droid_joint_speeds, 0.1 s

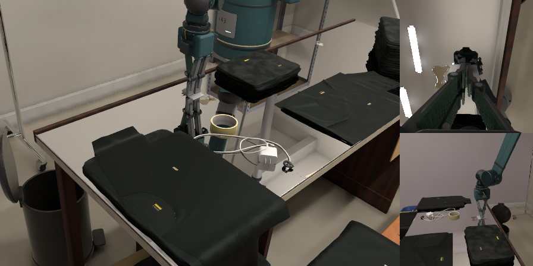R joints -29 44 153 0 90 29, 689 367 773, 0 -1 -100, 0 -100 1, 2. Torso joints 187. Camera 1619 1313 1471, -60 -58 -55, -72 69 7

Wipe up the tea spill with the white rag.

[-0.03, 0.02, -0.04, 0.00, 0.00, 0.03, 1.00, 0.000]
